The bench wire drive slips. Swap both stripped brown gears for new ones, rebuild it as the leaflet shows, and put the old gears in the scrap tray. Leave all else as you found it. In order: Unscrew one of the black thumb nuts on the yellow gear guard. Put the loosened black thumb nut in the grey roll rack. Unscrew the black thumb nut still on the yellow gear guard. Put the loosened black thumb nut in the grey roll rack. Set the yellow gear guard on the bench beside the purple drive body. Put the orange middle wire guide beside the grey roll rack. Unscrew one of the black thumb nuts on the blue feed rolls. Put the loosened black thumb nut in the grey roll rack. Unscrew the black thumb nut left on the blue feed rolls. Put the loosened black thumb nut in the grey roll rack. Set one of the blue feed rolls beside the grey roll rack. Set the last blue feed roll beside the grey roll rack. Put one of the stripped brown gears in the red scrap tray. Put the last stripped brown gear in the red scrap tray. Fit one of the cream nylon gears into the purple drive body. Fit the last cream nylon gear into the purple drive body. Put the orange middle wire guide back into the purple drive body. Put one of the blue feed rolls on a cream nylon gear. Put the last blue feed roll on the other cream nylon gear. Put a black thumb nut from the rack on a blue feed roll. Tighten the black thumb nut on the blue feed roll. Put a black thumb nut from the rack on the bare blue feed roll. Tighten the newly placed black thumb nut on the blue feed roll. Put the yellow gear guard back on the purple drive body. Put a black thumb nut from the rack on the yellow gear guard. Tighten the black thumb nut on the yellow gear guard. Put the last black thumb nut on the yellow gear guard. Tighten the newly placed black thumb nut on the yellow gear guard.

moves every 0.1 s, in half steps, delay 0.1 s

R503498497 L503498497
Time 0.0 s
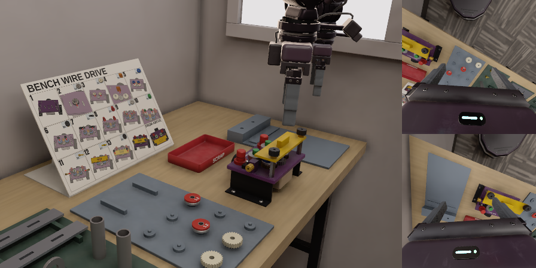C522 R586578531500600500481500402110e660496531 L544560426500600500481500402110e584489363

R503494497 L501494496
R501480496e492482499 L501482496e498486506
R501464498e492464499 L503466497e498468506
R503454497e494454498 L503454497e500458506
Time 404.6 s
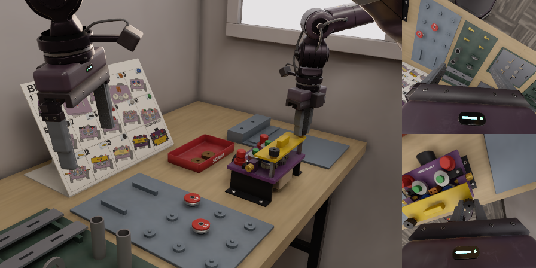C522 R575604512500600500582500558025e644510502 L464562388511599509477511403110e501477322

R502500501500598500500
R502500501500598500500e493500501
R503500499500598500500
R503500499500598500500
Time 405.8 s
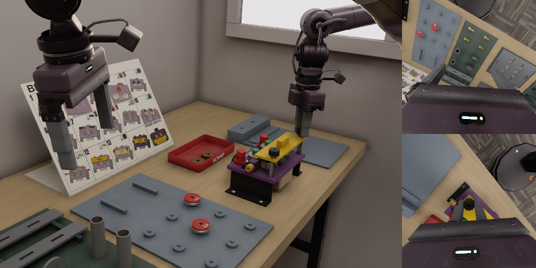C522 R575604512500600500523500403024e644513502 L464562388511599509477511403110e501477322

R502498501500534500500
R503498499500534500500
R503498499500536500500
R503498499500536500500
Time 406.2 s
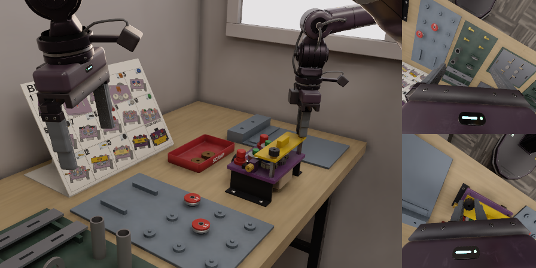C522 R575604512500600500496500400024e645513502 L464562388511599509477511403110e501477322

R503498499500536500500
R503498499500536500500
R503498499500534500500
R503498499500526500500e491494501 Le499500508
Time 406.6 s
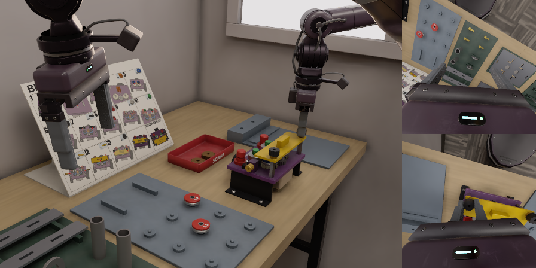C522 R575604512500600500466500406024e645514502 L464562388511599509477511403110e501477322

R503498499500516500500
R503498499500512500500
R501498498500496500500
hold
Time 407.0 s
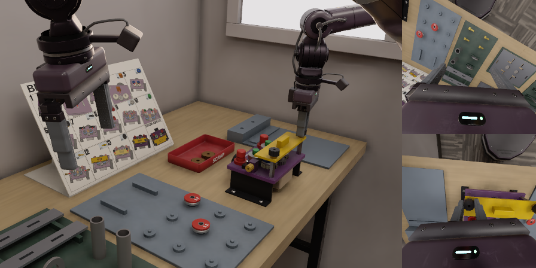C522 R575604512500600500456500410024e645513502 L464562388511599509477511403110e501477322

hold
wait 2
R503498499500498500526
hold
hold
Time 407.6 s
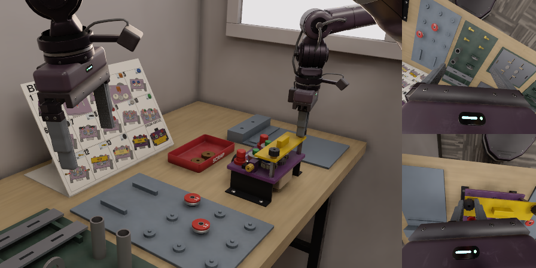C522 R575604512500600500459500409024e645513502 L464562388511599509477511403110e501477322

hold
hold
hold
hold
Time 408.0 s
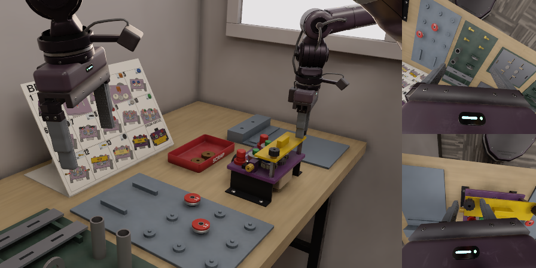C522 R575604512500600500459500409050e645513502 L464562388511599509477511403110e501477322

hold
R501494496
R501482496
R501464496
R502446494
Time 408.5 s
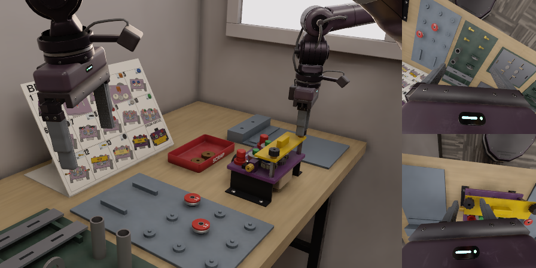C522 R575602512500600500459500409050e645513502 L464562388511599509477511403110e501477322

R508436490e508472497
R519438486e515468495
R524448484e520470493
R524466484e516474493
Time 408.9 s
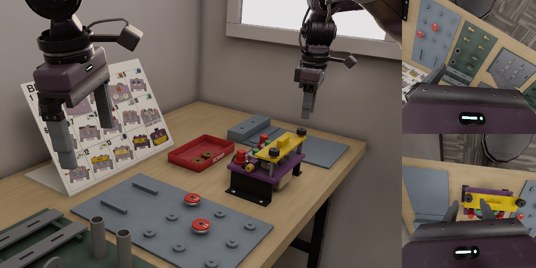C522 R578588510500600500459500409050e650507500 L464562388511599509477511403110e501477322

R518480488e510482496
R509492493e503490499
R501498496500500500500
hold
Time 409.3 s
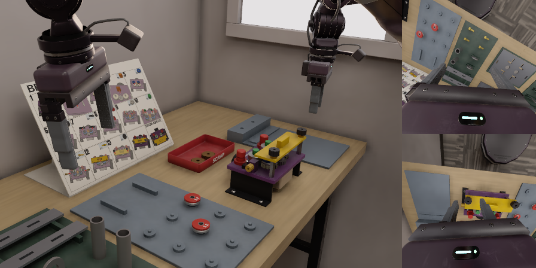C522 R581585508500600500459500409050e652505499 L464562388511599509477511403110e501477322

hold
hold
hold
hold
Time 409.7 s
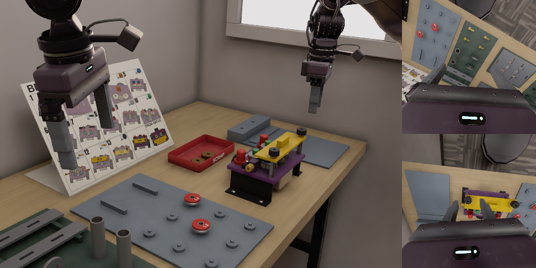C522 R580585508500600500459500409050e652505499 L464562388511599509477511403110e501477322

hold
hold
hold
hold
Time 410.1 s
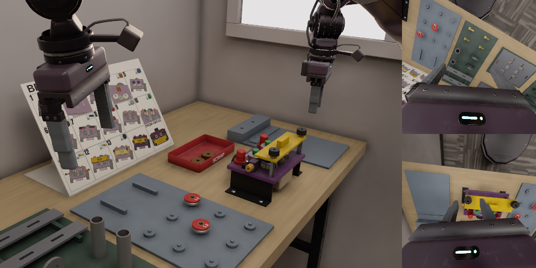C522 R580585508500600500459500409050e652505499 L464562388511599509477511403110e501477322

done
